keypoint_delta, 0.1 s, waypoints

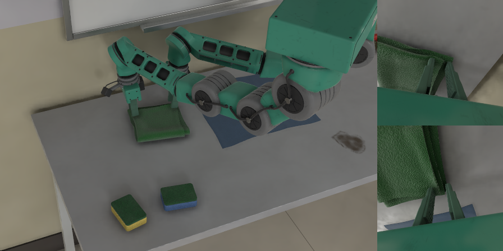R -16 1336 1607, -10 99 -4, -30 1 95, 26. L -140 1339 1566, 10 99 3, -30 0 95, 26. Base. Camera 1356, 2 66 75, 100 -3 0

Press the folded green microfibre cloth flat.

R509468501501500498501501498 L510468502499500498499499498 B500500500
